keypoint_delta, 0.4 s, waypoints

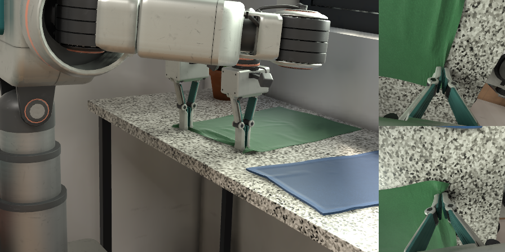R 136 426 1416, 1 100 0, -79 1 -61, 2. L 3 426 1582, 0 100 0, -79 0 -61, 2. Camera 443, 1 26 96, 100 -3 0

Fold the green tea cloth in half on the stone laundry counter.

R487477498502500501495500496 L488477499502499502495500497
